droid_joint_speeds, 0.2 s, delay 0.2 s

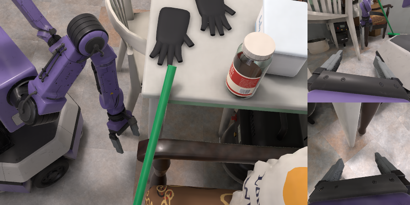R joints 143 4 -10 142 -83 -31 -18, 289 -395 259, -6 -49 -87, -95 -23 20, 94. L joints 91 49 31 110 61 -59 12, 352 70 246, 3 -100 -7, -97 -2 -24, 94. Torso joints 144. Camera -37 -852 1481, 36 37 -86, 75 -66 4

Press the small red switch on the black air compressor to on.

[0.10, 0.01, -0.01, 0.04, 0.11, -0.03, -0.13, 0.00, 0.08, 0.04, -0.02, 0.07, -0.03, 0.04, 0.02, 0.00, -0.082]
